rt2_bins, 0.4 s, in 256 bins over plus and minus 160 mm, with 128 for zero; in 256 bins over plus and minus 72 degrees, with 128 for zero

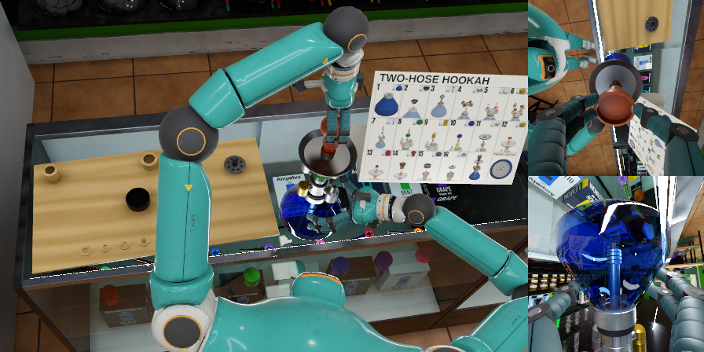R 409 31 84, 9 90 -42, -100 8 -2, 93, tips 0 -56 145, 12 61 147, -12 48 146. L 414 50 375, 0 -10 -100, 97 23 -2, 46, tips 0 32 145, 12 -30 146, -12 -33 146. Base. Camera -257 95 1190, 54 6 -84, 22 -97 7

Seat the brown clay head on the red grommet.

0 128 128 128 128 128 128 96 128 128 128 128 128 128 128 128 128 128 128 130 128 128 128 192 128 128 128 128 128 128 128 128 128 128 128 128
